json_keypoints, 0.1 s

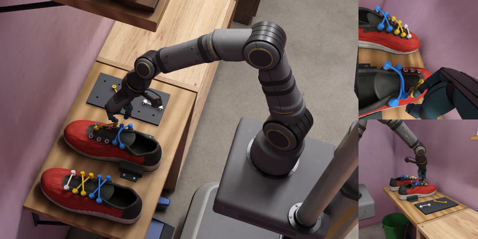R 492 44 110, -14 -9 -99, 81 57 -17, 7, tips 12 26 104, 13 54 105, 5 37 62. Base. Camera 217 901 1515, 7 -54 -84, -95 -30 11
{"arm": {"points": [509.0, 54.8, 228.2, 481.6, 35.9, 112.2, 503.4, 51.2, 107.7], "thumb": [12.3, 25.7, 104.2], "index": [12.8, 53.5, 105.4], "middle": [5.3, 37.1, 62.0]}, "base": [0.0, 0.0, 0.000]}

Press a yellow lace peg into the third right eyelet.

{"arm": {"points": [507.7, 52.9, 225.0, 486.4, 38.1, 107.0, 508.3, 53.5, 104.2], "thumb": [12.4, 25.3, 104.3], "middle": [5.3, 37.0, 62.1]}, "base": [0.1, -0.1, 0.000]}
